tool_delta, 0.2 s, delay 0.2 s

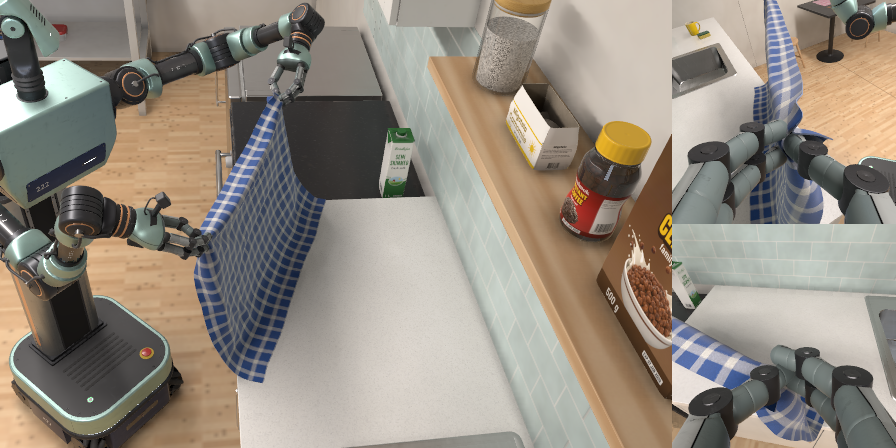R -177 919 916, 81 51 29, 34 0 -94, 0, tips 0 0 144, 12 -2 145, -12 7 149. L -55 920 1441, -22 47 -85, -92 18 34, 0, tips 0 8 147, 12 -5 148, -12 -4 148. Camera 2194, 6 68 73, 100 -9 0

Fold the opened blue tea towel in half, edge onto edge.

R532479473500501500500t500512494i500492496m500483492 L530494471506508498500t500466477i500526484m500528483
